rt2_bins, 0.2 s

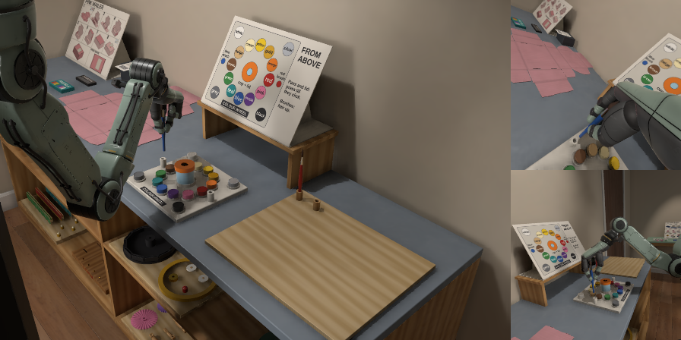R 199 564 152, -8 7 -99, 25 97 5, 0, tips 19 45 148, 31 66 150, 8 60 148, -14 51 67. Base. Camera 554 -799 831, -5 86 -51, 100 7 2

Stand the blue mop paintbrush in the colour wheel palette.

0 127 129 119 128 128 131 255 128 128 128 128 128 128 128 128 128 128 128 128 128 128 128
